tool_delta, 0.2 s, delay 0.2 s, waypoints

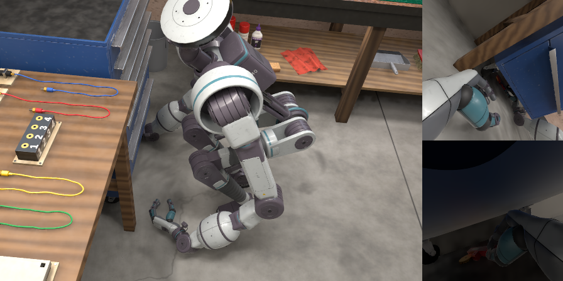R -452 1690 1582, -70 39 -60, -71 -51 49, 3, tips 22 42 153, 29 56 149, 6 75 154. L -114 1652 1168, -4 1 100, 98 -17 5, 34, tips 21 -31 153, 30 -85 155, 6 -85 155. Base. Camera 1734, 5 72 70, 100 -7 0

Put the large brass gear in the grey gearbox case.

R506492501503502498497t496519493i500501500m501484493 L500500500 B500500500
